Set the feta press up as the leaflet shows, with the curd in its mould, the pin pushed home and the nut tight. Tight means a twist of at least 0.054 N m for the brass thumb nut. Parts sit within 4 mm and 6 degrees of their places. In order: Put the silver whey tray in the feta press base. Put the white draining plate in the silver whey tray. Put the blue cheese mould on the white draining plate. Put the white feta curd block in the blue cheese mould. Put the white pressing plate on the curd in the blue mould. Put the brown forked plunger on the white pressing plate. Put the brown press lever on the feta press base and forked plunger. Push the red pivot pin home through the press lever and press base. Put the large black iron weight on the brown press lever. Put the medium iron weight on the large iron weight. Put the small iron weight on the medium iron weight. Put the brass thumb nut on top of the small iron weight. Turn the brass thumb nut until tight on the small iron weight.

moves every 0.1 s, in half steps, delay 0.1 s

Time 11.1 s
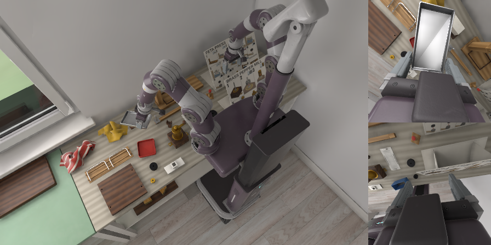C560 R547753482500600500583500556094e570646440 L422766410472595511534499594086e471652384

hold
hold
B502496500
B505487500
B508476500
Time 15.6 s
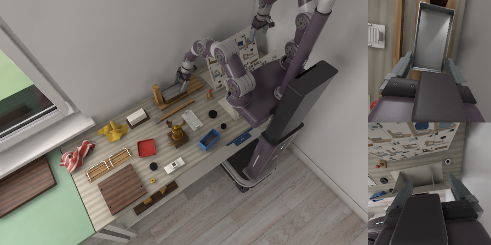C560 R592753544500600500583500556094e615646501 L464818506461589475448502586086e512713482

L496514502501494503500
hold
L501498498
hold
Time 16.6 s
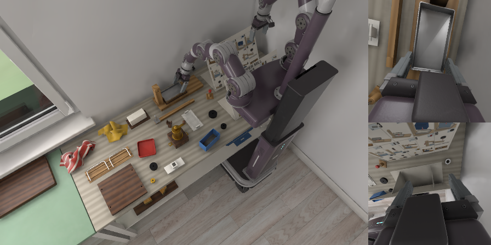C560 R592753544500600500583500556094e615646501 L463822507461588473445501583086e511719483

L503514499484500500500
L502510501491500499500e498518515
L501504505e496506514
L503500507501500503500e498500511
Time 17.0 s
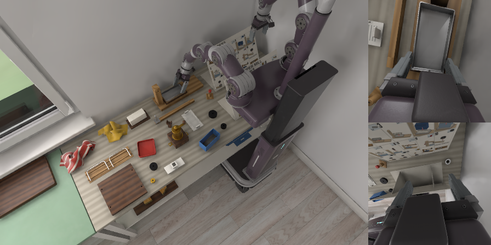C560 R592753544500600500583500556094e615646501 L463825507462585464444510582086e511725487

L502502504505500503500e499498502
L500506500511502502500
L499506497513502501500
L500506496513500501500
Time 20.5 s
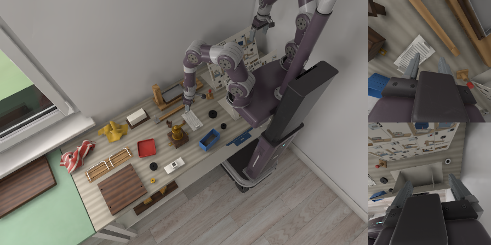C560 R592753543500600500583500556094e615646501 L483820461493600504543499590049e500695451

L527508435494538499500
L529506436492538498500
L531506437493538496500
L529508440494534494500
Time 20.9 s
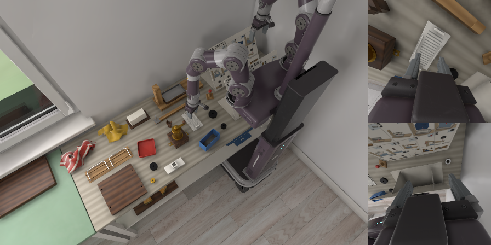C560 R592753543500600500583500556094e615646501 L489822447495600502567502574046e503696441

L525512445496530495500
L520514458496526495500
L515516471498520496500
L507512484499512497500
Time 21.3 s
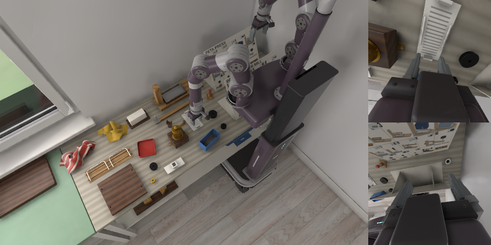C560 R592753543500600500583500556094e615646501 L493825437499600500581500559046e503698435

L504504493
L501500498
hold
hold
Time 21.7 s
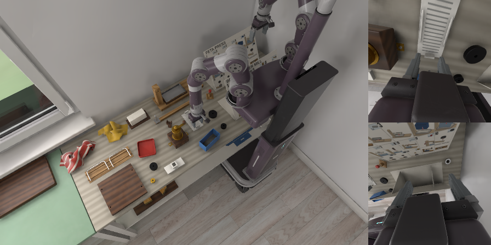C560 R592753543500600500583500556094e615646501 L494827435501600500584499554046e502700434

hold
hold
L500498500
hold
L500500500
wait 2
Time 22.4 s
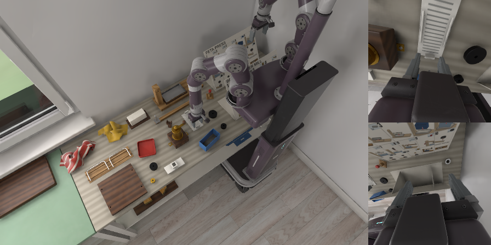C560 R592753543500600500583500556094e615646501 L494827436501600500584499554046e502700434

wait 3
L503522502499502502500
L505544503
L503536502
L502518501
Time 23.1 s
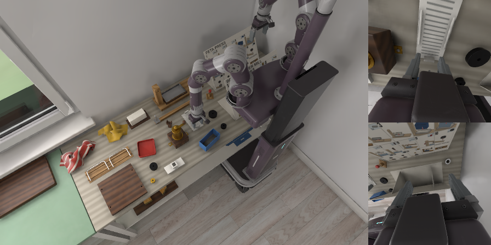C560 R592753543500600500583500556094e615646501 L494832436500600500584500554046e503705434

L500508500
hold
hold
L503498499500500500471
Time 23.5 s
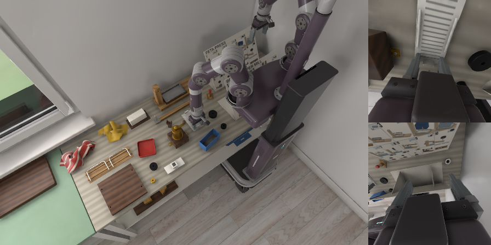C560 R592753543500600500583500556094e615646501 L494835436500600500584500554046e503708435

hold
L502500501
L500500500
hold
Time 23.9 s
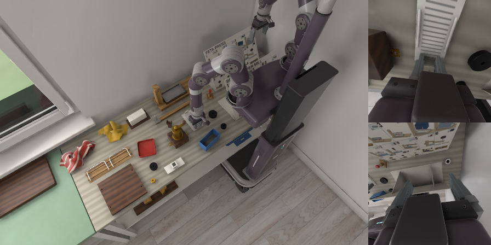C560 R592753543500600500583500556094e615646501 L494835436500600500584500554029e503708435

hold
L500496500
L501476498
L501456498
L503466499
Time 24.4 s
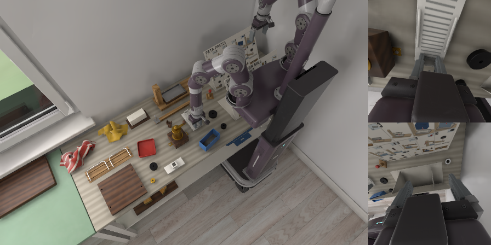C560 R592753543500600500583500556094e615646501 L494831436500600500584500554029e503706435

L503486499
hold
hold
L499486506502492501500
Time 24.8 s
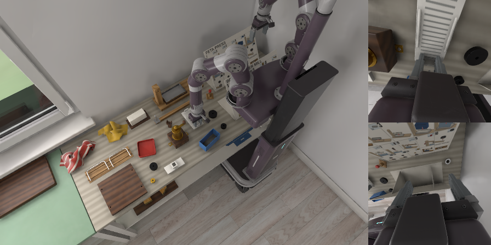C560 R592753543500600500583500556094e615646501 L494828436500600499584500554029e503702435

L496474514501484503500
L494472526502480501500
L492474542503474502500
L487476553503468502500
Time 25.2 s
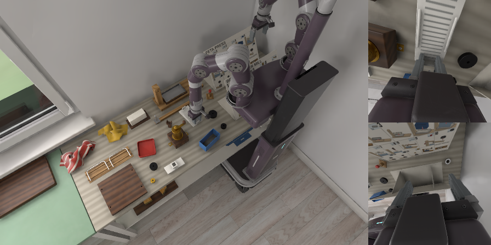C560 R592753543500600500583500556094e615646501 L493824440499600500577501564029e503698437

L483476560503466502500
L483480564506464501500
L481482568506462501500
L484484570505462503500
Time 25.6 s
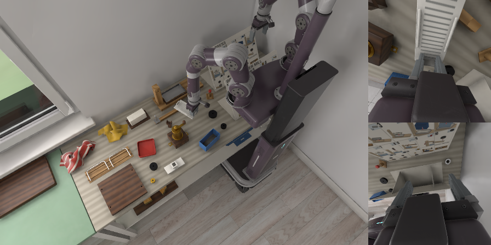C560 R592753543500600500583500556094e615646501 L488818456497600502554500584029e501692450

L487486569505464503500
L491486567506464501500
L493486566506464501500
L496488570504464500500
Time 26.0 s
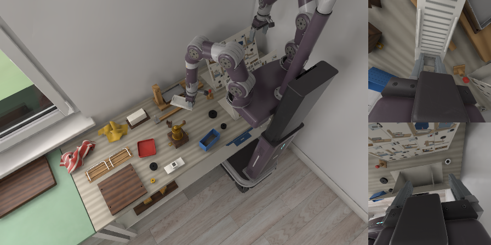C560 R592753544500600500583500556094e615646501 L486816469495600503532499595029e500691458

L499490572505462499500
L501494568504462498500
Re500502500 L500498567502464497500e499502553
L489500566502464497500e497510545
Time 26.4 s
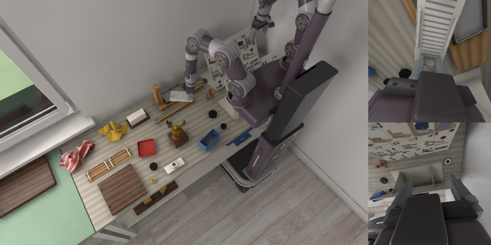C560 R592753544500600500583500556094e615646501 L485814486495600503501497600029e501690472

L478504561501464498500
L465504556501464498500
L456504551500464496500
L454506547500464496500
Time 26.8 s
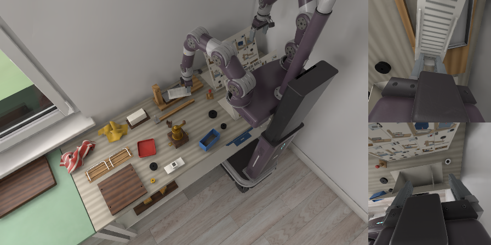C560 R592753544500600500583500556094e615646501 L479816498497600502476498597029e500693477

L452508541499464497500
L455508536500468500500
L462510529500474500500
L474512520500480500500
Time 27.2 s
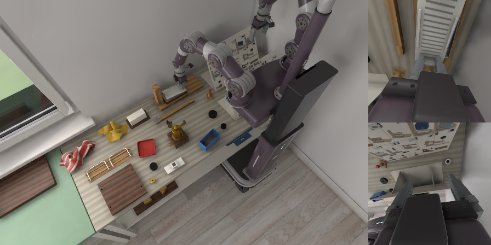C560 R592753544500600500583500556094e615646500 L469818507500600500452500588029e496701479

L485512510500486500500
L493508503
L497500501501498503500
L501498498
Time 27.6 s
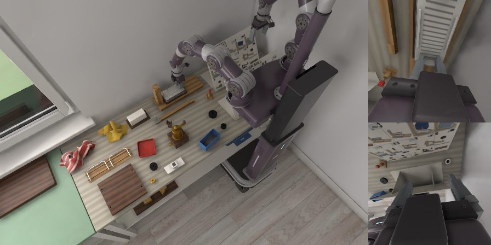C560 R592753543500600500583500556094e615646500 L466820509500600500445500583029e495706480

hold
hold
hold
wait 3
L505494499496500491500
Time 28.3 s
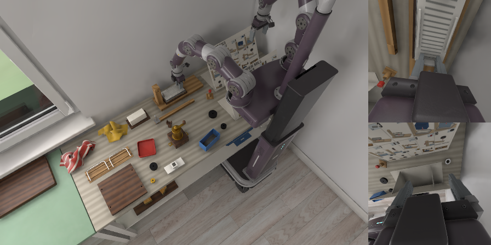C560 R592753544500600500583500556094e615646500 L466820509500600500445500583029e495706480

L508490498492500482500
L505496499492502482500
L500504500495502485500
L493506500
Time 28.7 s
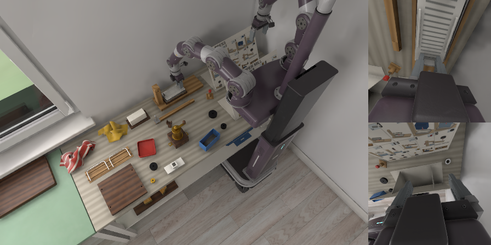C560 R592753544500600500583500556094e615646500 L467820509512599495446511583029e493711480

L490504501
L494508499501500505500
L501514498505500512500
L505516499507500516500
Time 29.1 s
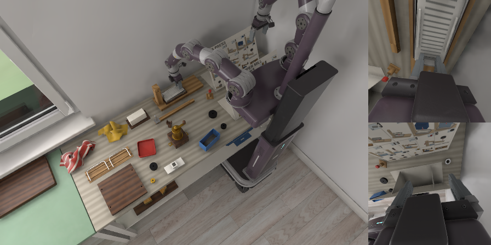C560 R592753543500600500583500556094e615646500 L465823509510599496446509583029e492713480

L507514497507498516500
L504510498505498512500
L504508498503500507500
hold
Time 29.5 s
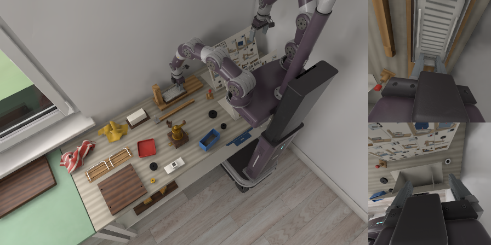C560 R592753543500600500583500556094e615646500 L466826509501600500444501583029e494711480

hold
hold
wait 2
L503500499499500502500
L504502498498502503500
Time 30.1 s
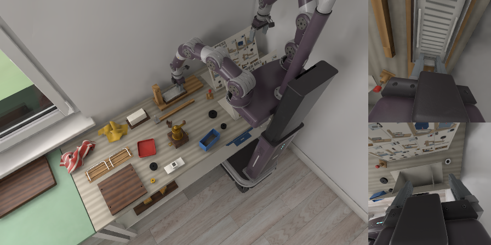C560 R592753543500600500583500556094e615646500 L466826509501600500445501583029e494712480

L503502499
L503500499500500500515
L501500498
hold
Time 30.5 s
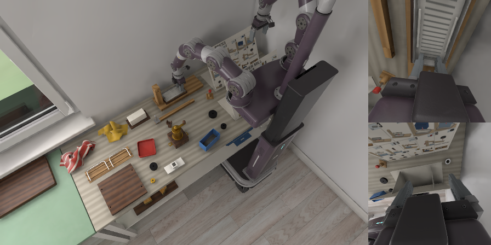C560 R592753543500600500583500556094e615646500 L466827509500600499445501584044e494712481

hold
L501496498
L501478498
L504460493
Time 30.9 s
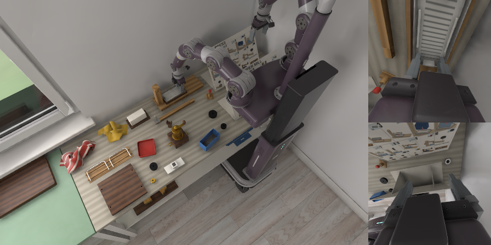C560 R592753544500600500583500556094e615646500 L466825509500600499445501584044e494711481

L512460472502498501500
L519468448
L528476426501496503500
L534480411501494503504
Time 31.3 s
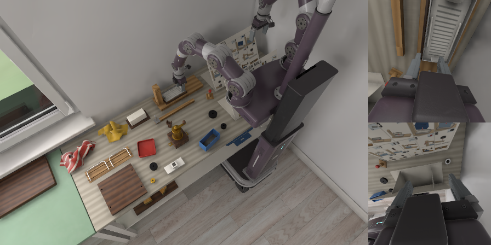C560 R592753544500600500583500556094e615646500 L469819501499600501444499583044e495702478

L540484405501494503500
L542488402501496503511
L544492398501496503500
L544494398501494503517
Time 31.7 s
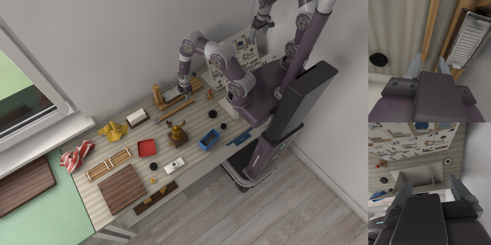C560 R592753543500600500583500556094e615646501 L478816478496600502441496580044e495690466

L544496398501494503500
L544498398501494503515
L545500397499494502500
L544500398498494499507
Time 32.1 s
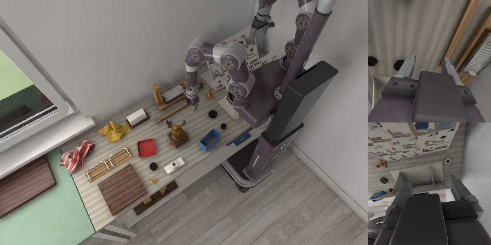C560 R592753543500600500583500556094e615646501 L487815459494600504438493578068e501690453

L544502398498494499500
L546504399497494498503
L547500402496496495500
L548494403496496495500
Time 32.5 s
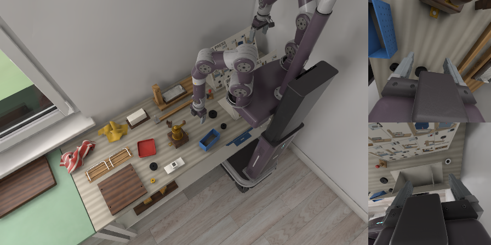C560 R592753543500600500583500556094e615646501 L496816437495600503435494575078e509690435

L550494404496494495500
L548498408496494495500
L543502416493494496500
L537508429493496496500
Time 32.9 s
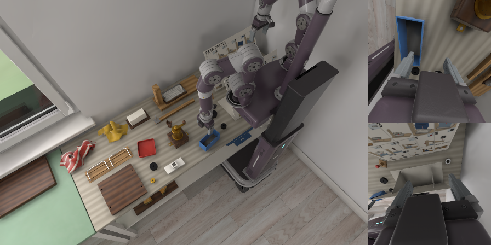C560 R592753543500600500583500556094e615646501 L508816416498600503431496573078e513689415

L529512447e513512463
L519512465495498497500e507512476
L507506481e505508491
L501502494e500502500
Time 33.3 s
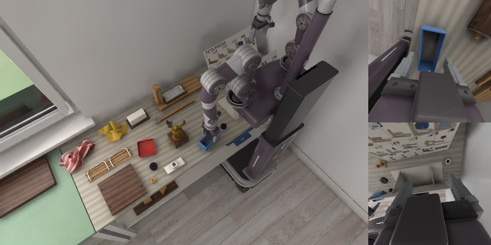C560 R592753543500600500583500556094e615646501 L513818408500600501430499572078e514691408

Le500500504
hold
hold
hold
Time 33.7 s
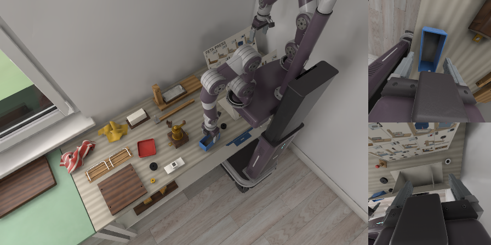C560 R592753543500600500583500556094e615646501 L513818407500600500430500572078e514691408

hold
hold
L500524500e474526489
Re502502497 L501546503e456548483
L499540502498500499500e466542487
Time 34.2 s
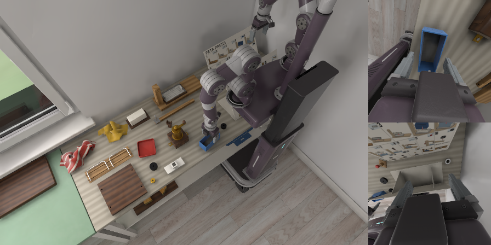C560 R593753543500600500583500556094e615647500 L513822408500600500430500572078e509696406

L500520500e479522492
L500508500e488510493
Le491504495
L503500499
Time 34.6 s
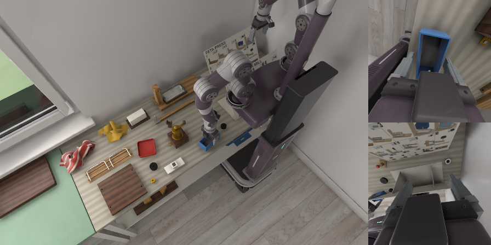C560 R592753543500600500583500556094e615647500 L512826408500600500430501572078e506700405

hold
hold
L500498500500500500467
hold
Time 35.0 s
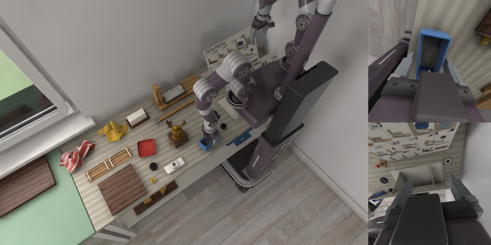C560 R592753543500600500583500556094e615647500 L512827407500600499430501572078e506700404

hold
Le494500494
hold
hold
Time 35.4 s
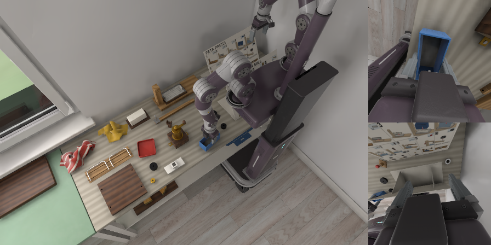C560 R592753543500600500583500556094e615646500 L512826407500600499430501572057e505700404

L502494501e497496498
Re498498503 L502472501e498474499
L502454501
L502466501
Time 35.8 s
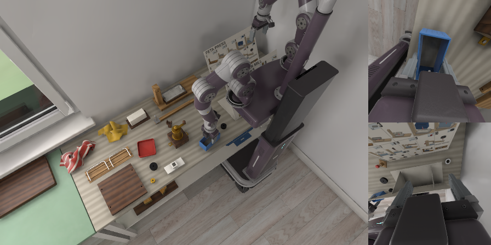C560 R592753543500600500583500556094e615646501 L512824407500600499430501572057e504697404

hold
hold
hold
L491490515501500503500
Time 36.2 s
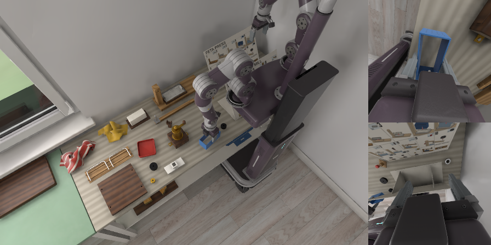C560 R592753543500600500583500556094e615646501 L512820408500600499430501572057e505693404

L481482533
L468484551501504503500
L457488568502508504500
L450492584504510505500
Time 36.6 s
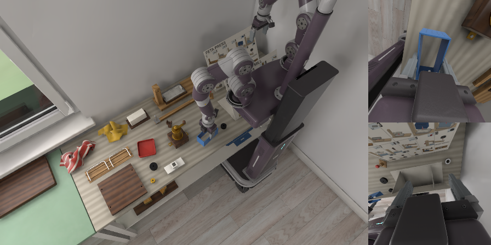C560 R592753543500600500583500556094e615646501 L508818414499600499431500572057e503691413

L445494593504510505500
L441492595504512505500
L439490594504512505500
L436486592504512505500
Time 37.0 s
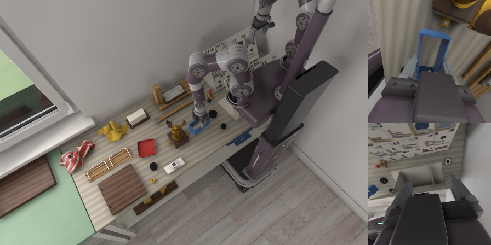C560 R592753543500600500583500556094e615646501 L494816436496600500438497578057e500689437

L436482588504512505500
L435480589503510502500
L436478592502506501500
L438478593500504500500
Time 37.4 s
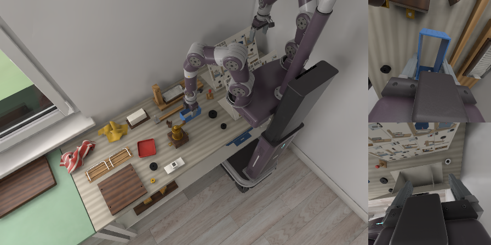C560 R592753543500600500583500556094e615646501 L482813452494600502443495582057e499688446

L438478593
L439480594501500498500
L444484595499500497500
L447486594500500496500
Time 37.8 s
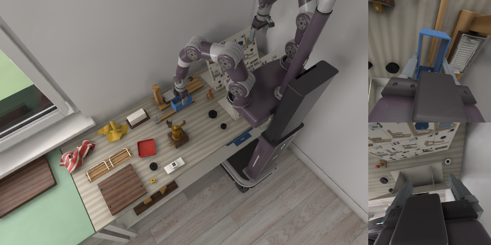C560 R592753544500600500583500556094e615646501 L467809475496600501444497583057e497690459

L448488592500500496500
L455492580499500497500
L463498566501500498500
L473504549501500498500
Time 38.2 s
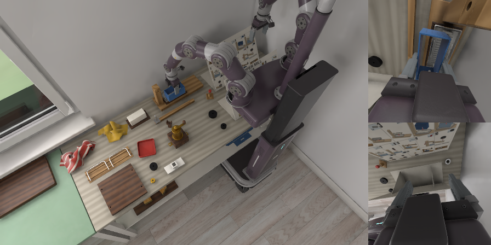C560 R592753544500600500583500556094e615646501 L457807492499600499444500583057e494696466

L481508533
L489506514
L498500503
hold
